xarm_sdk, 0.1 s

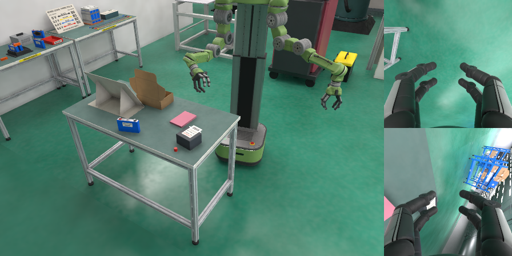R 661 -172 247, 62 61 -49, 11 55 83, 45, tips 18 -31 147, 18 30 146, -18 30 146, -18 -30 146. L 448 641 109, 15 -1 -99, -28 96 -5, 45, tips 18 30 147, 18 -30 147, -18 -30 147, -18 30 147. Base. Camera 2359 352 1182, -77 -28 -58, -32 95 -3
right.set_servo_cartesian([661.1, -171.9, 247.4, 120.8, 16.1, 143.6])
right.set_gripper_position(303)
right.move_thumb(18.4, -30.7, 146.8)
right.move_index(18.4, 30.2, 146.3)
right.move_middle(-18.4, 30.1, 146.3)
right.move_ring(-18.4, -30.1, 146.3)
left.set_servo_cartesian([447.9, 640.7, 109.4, -177.2, 8.4, -163.5])
left.set_gripper_position(302)
left.move_thumb(18.4, 30.4, 146.8)
left.move_index(18.4, -30.3, 146.6)
left.move_middle(-18.4, -30.3, 146.6)
left.move_ring(-18.4, 30.3, 146.6)
base.move(0.0, 0.0, 0.0)

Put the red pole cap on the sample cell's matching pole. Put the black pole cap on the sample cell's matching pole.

right.set_servo_cartesian([644.4, -160.5, 216.1, 130.6, 17.2, 152.0])
right.move_thumb(18.4, -30.9, 146.8)
right.move_index(18.4, 31.2, 146.7)
right.move_middle(-18.4, 31.2, 146.7)
right.move_ring(-18.4, -30.4, 146.3)
left.set_servo_cartesian([411.0, 653.9, 115.1, -179.4, 1.9, -164.7])
left.set_gripper_position(300)
left.move_thumb(18.4, 30.6, 146.8)
left.move_index(18.4, -30.2, 146.7)
left.move_middle(-18.4, -30.2, 146.7)
left.move_ring(-18.4, 30.2, 146.7)
